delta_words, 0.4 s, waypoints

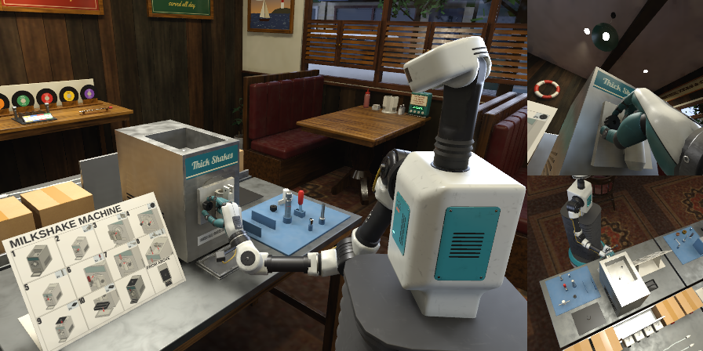R -158 543 1106, -74 0 67, 17 -97 19, 16, tips 26 25 124, 15 68 126, 6 45 69, -10 42 62, -22 41 56. Base. Camera 759, 1 36 93, 100 -3 0

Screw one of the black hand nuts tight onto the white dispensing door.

R down 1 tipaway 0 close 1t479501500i519497500m500500500r500500500l500500500 B500500500
